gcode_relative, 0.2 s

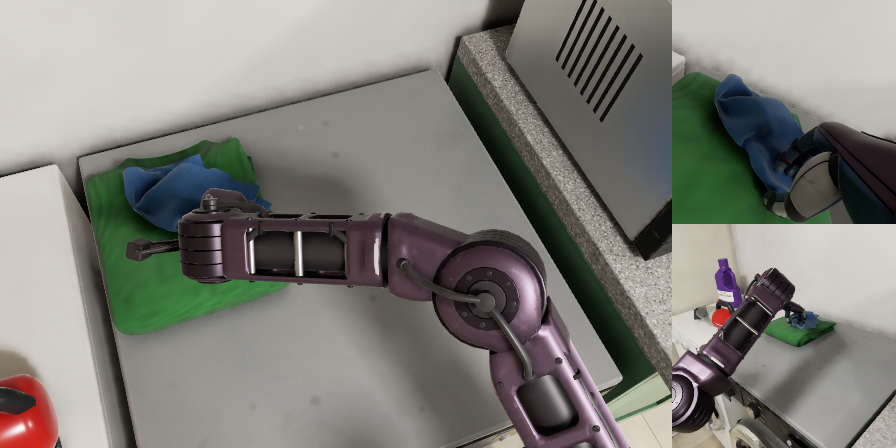R 623 -364 70, 12 3 -99, 37 -93 2, 22, tips 13 23 104, 18 54 106, 4 60 105, -11 56 102, -24 56 92. Camera 345 -57 781, 18 -48 -86, -91 -42 4

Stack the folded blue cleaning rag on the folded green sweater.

G91 G1 X0.0 Y0.0 Z0.0 A0.0 B0.0 C0.0 S16.9
M100 (thumb) 0.0 1.6 0.0
M100 (index) 0.0 -3.3 0.1
M100 (ring) 0.0 -2.9 0.1
M100 (little) 0.9 -2.8 0.0
